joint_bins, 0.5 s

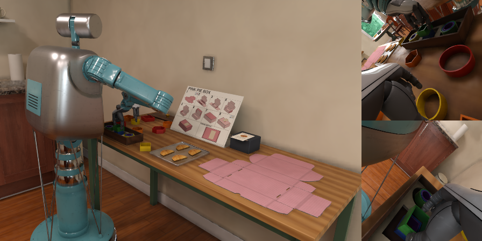R joints 64 42 -89 131 57 -53 -2, 284 -43 57, 1 -1 -100, -1 100 -1, 26, tips 15 18 125, 15 74 125, 7 44 63. L joints 75 21 -81 58 109 -77 -91, 508 101 37, 0 0 -100, 49 87 0, 49, tips 15 -3 124, 15 -91 125, 6 -43 74. Torso joints 289. Base. Camera -602 -1400 562, 69 67 -28, 71 -71 4

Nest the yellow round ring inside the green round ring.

125 127 126 124 125 131 126 30 128 128 128 128 128 128 128 128 128 125 125 128 122 127 129 123 131 128 128 128 128 128 128 128 128 128 128 128 128 128
